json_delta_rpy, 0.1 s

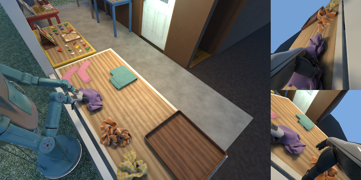R 415 -126 1044, 0 0 -100, 100 0 0, 96, tips 15 -12 123, 21 106 124, 4 106 125. L 458 82 837, 0 0 -100, -73 68 0, 0, tips 16 -42 122, 21 -56 126, 5 -53 124. Base. Camera 368 -845 1970, 41 49 -77, 80 -60 4

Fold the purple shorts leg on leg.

{"left": {"position": {"x": 4.3, "y": 0.2, "z": 17.5}, "rotation": {"roll": -0.5, "pitch": -0.5, "yaw": 0.3}, "middle": {"middle_x": 0.3, "middle_y": 1.3, "middle_z": -0.4}}}
